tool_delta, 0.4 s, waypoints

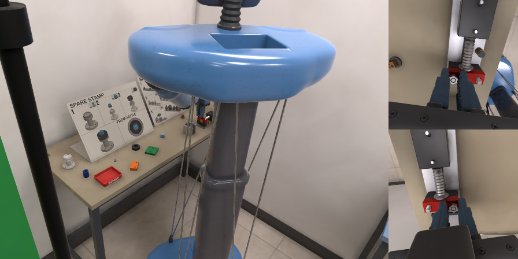R 216 859 1691, 0 100 1, -83 0 56, 19. L 102 859 1555, 0 100 0, 72 0 -70, 17. Base. Camera 1782, 4 53 85, 100 -8 0

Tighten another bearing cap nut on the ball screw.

R500499500500500500481 L500500500500500500483 B500500500
